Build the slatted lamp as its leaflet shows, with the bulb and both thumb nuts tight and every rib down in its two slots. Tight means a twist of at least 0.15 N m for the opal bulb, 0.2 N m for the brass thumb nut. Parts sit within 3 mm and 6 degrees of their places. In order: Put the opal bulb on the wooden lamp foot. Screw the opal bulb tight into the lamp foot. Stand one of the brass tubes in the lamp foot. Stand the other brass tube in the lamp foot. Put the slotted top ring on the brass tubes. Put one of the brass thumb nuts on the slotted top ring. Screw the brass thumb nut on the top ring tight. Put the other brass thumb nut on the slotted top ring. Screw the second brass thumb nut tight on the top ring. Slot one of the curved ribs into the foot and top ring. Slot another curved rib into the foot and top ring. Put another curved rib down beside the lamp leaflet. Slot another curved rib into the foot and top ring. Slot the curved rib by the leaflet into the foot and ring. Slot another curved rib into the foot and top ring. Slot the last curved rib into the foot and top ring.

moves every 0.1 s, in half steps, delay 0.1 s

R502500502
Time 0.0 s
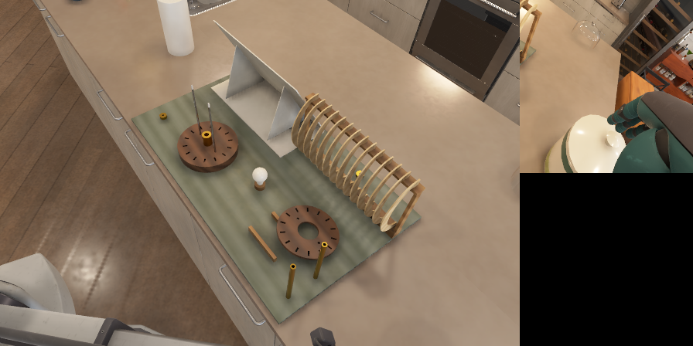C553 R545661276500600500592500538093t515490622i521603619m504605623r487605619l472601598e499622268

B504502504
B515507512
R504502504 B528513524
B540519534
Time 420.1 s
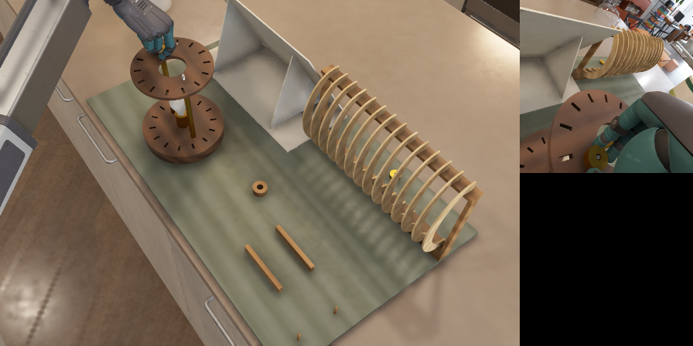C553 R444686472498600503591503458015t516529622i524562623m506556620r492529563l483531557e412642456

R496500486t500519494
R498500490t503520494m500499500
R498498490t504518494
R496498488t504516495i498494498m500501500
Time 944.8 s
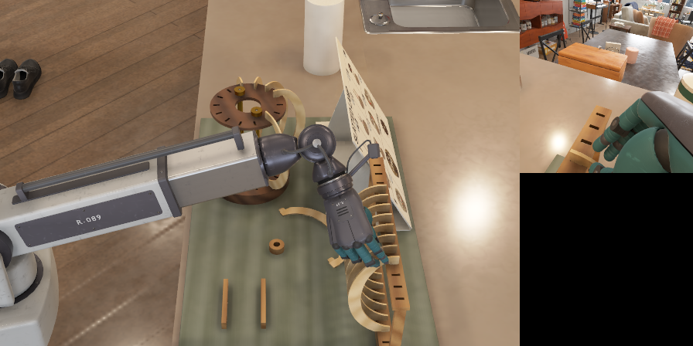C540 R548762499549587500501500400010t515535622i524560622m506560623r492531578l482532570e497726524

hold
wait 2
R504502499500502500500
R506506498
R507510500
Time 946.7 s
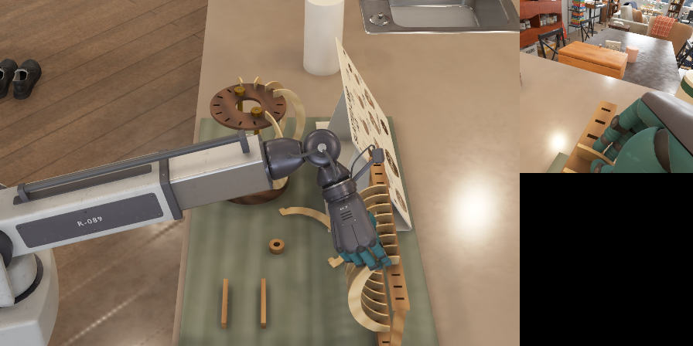C540 R550766500549587500500500400001t516541620i523557622m506557622r492531576l483532568e499729525

Rr500499496l502499496
Ri499496499m499495498r500499496l501500496
Rt501507497r500499496l501500496
Rr500499496l501499496
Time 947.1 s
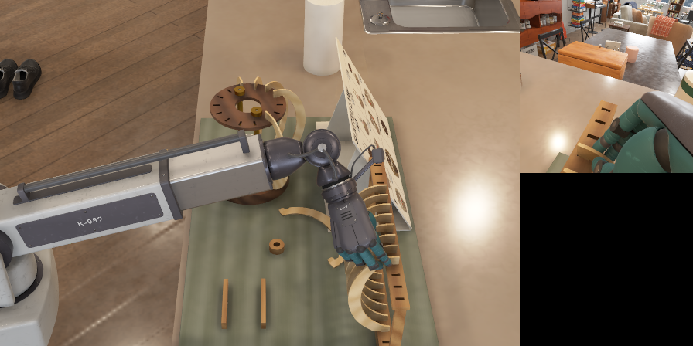C540 R550766500549587500500500400000t516541620i523556622m506556622r492529572l483531563e499729525

Rt500507498m500496499r500499496l501500496
Rt500506498i500497499r500499496
Rm500497499r500499496l500500498
Rt500504498i500498499m500498499r500500496l500500498
Rt500506498m500497499l500500499
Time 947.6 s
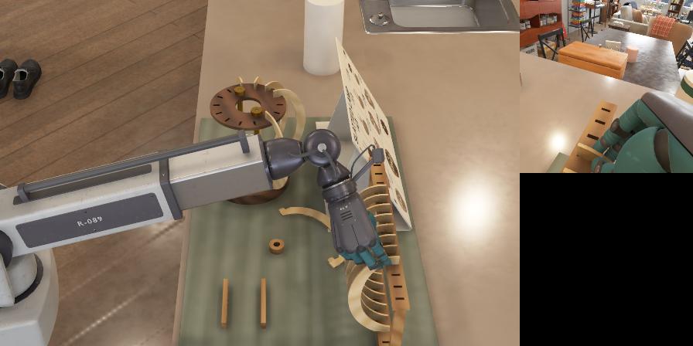C540 R550766500549587500500500400000t515541621i523556622m506556622r492528567l484531558e499729525

Rt501508497i499496499m500495498
Rr500501498
Rr500501498
Rt501509497i499495499r499501497
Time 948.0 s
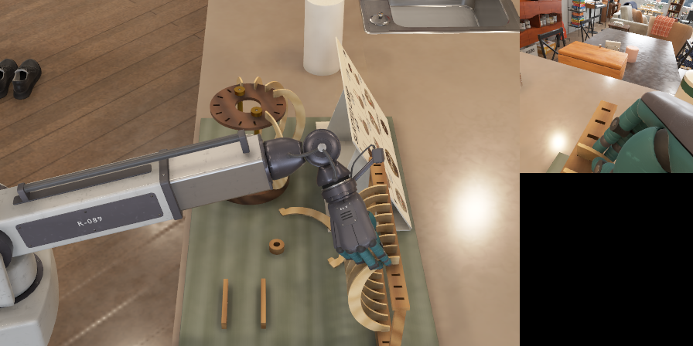C540 R550766500549587500500500400000t516541621i523556622m506556622r492529565l483531557e499729525

hold
Ri500496499
hold
hold
hold
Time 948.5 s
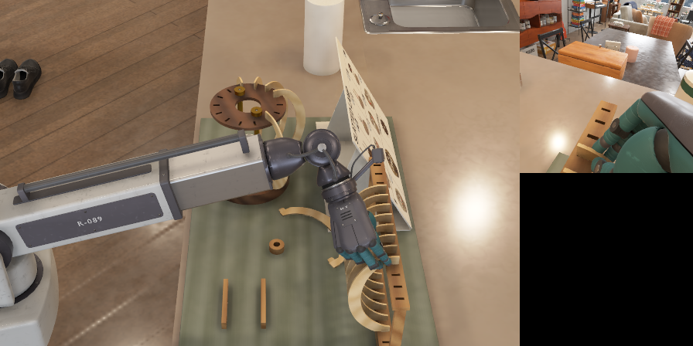C540 R550766500549587500500500400000t516541621i524556621m506556622r492529564l483531557e499729525

R502498499
R502494499
R502492499
R502490499
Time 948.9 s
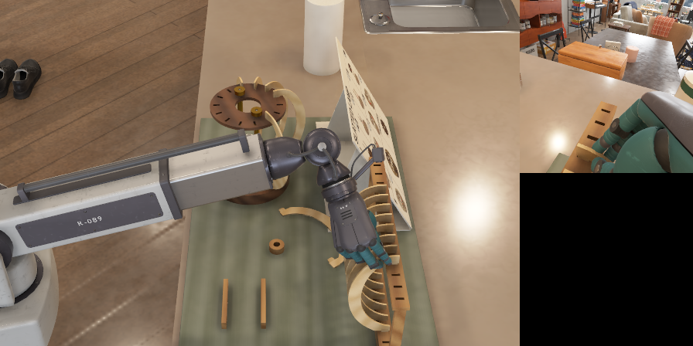C540 R550765500549587500500500400000t516541621i524556621m506556622r492529564l483531557e499728525

R502488499
R502488499
hold
hold
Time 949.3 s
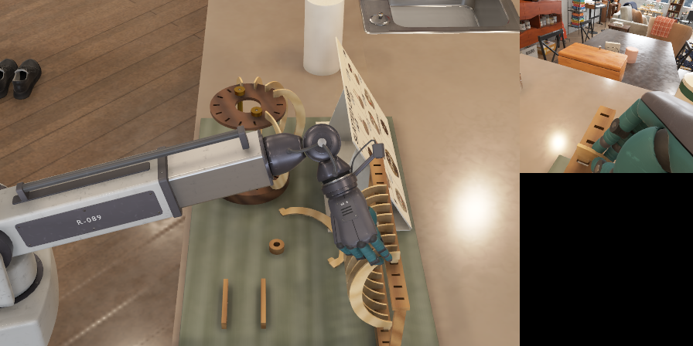C540 R550762500549587500500500400000t516541621i524556621m506556622r492529564l483531557e499726525

hold
R500492500
R500482500
R502474499
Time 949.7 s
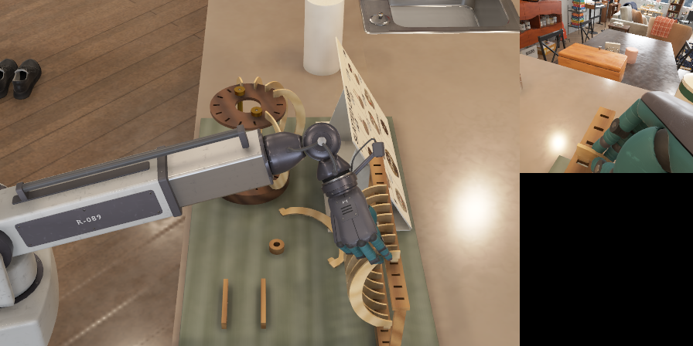C540 R550761500549587500500500400000t516541621i524556621m506556622r492529564l483531557e499725525

R502472499
R502472499
R502478499
hold
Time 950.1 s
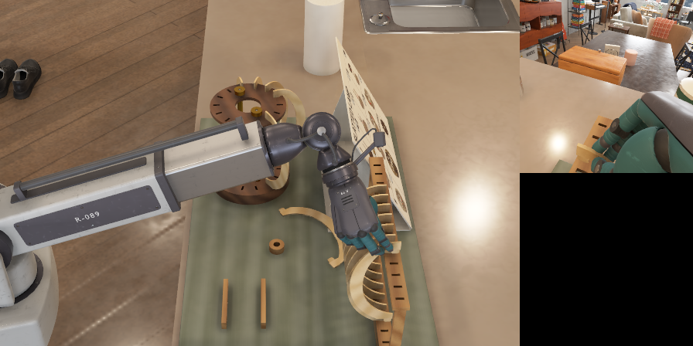C540 R550755500549587500500500400000t516541621i524556621m506556622r492529564l483531557e499720525

Rm499494497
hold
hold
hold
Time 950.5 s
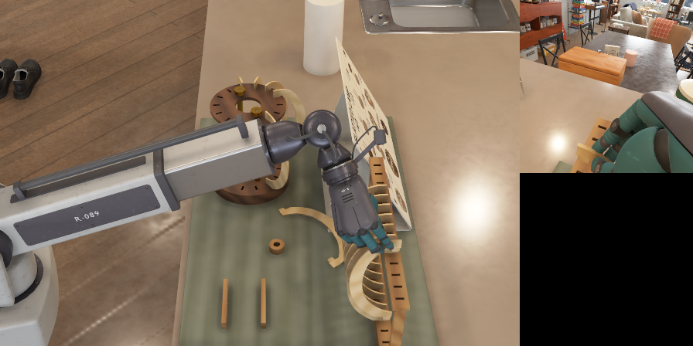C540 R550755500549587500500500400000t516541621i524556621m506556622r492529564l483531557e499720525

R493498500
R486496500
R471494501
R456492500
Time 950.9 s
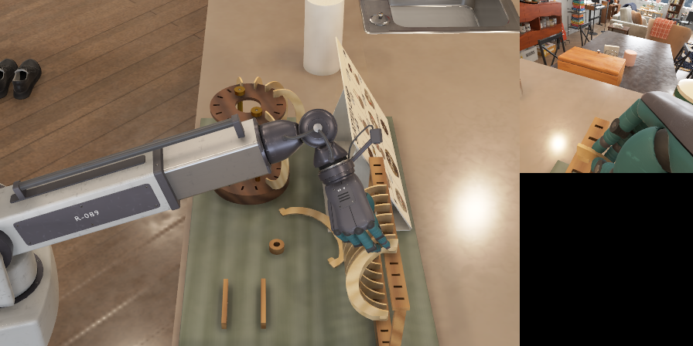C540 R547754500549587500500500400000t516541621i524556621m506556622r492529564l483531557e496719525

R443492499498496501500
R439496497497490502500
R447500494496480505500
R455504492496472508500
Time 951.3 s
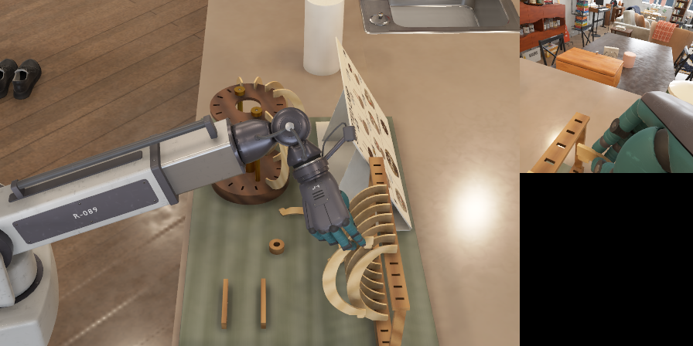C540 R535753500548588502507498400000t516541621i524556621m506556622r492529564l483531557e482719523

R467506494497468507500
R473506500499466506500
R477504506501466504500
R481502511502466503500
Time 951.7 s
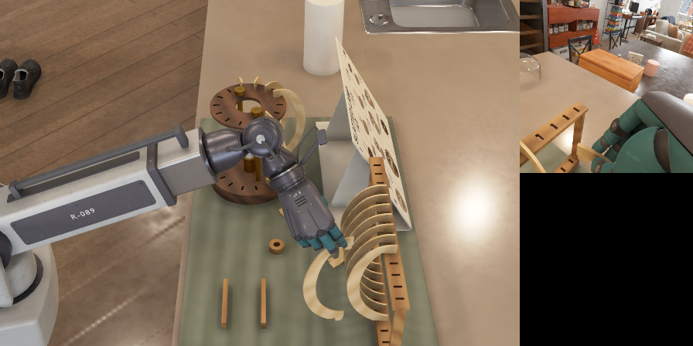C540 R527754500542590513534498406000t516541621i524556621m506556622r492529564l483531557e472720518

R486504518504466502500t501510496m500495498
R489504523506466501500
R491504526506466501500
R492502530504464499500
